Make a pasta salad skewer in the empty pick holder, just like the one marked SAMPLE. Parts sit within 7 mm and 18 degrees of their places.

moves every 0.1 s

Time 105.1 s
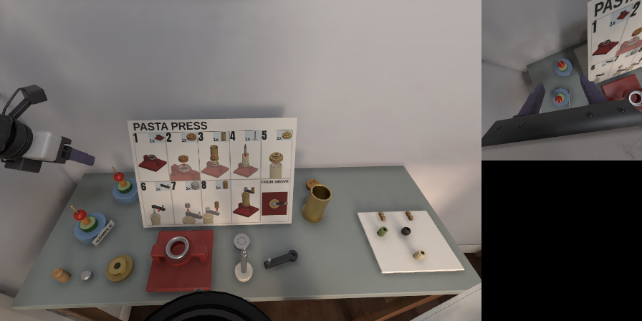C547 R409596337507586550599501486069e405592230

hold
R500499499
hold
hold
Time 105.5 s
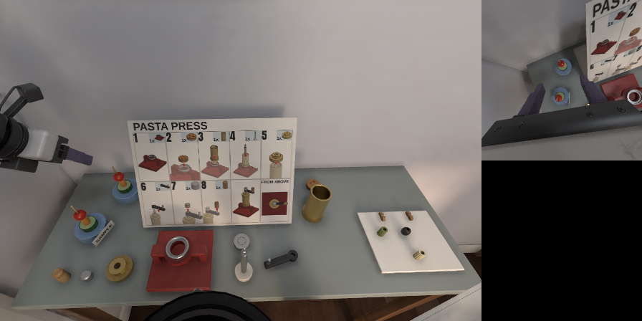C547 R409595336507586550599500486069e405591229

hold
hold
hold
hold
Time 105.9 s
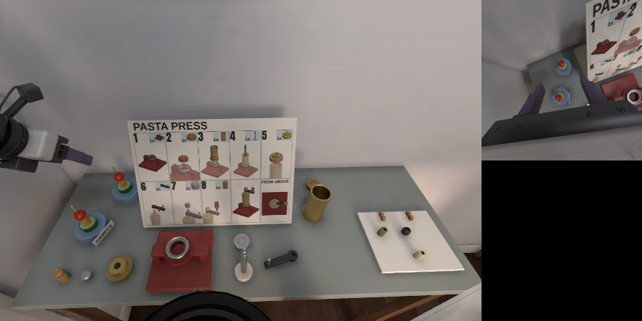C547 R409595336507586550599500486069e405591229

hold
hold
hold
hold
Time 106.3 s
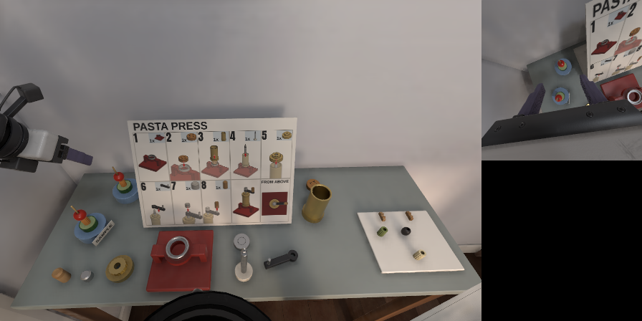C547 R409595336507586550599500486069e405591229

done
